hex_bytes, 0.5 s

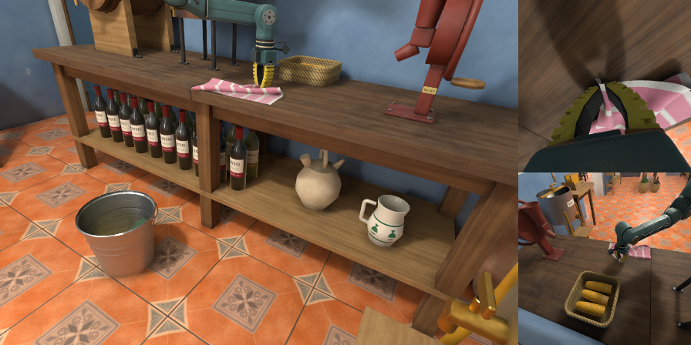R 29 275 1076, 0 100 0, 59 -1 -81, 5. Base. Camera 980, 3 51 86, 100 -7 0

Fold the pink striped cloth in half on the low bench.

800800800800800800EE0800800800
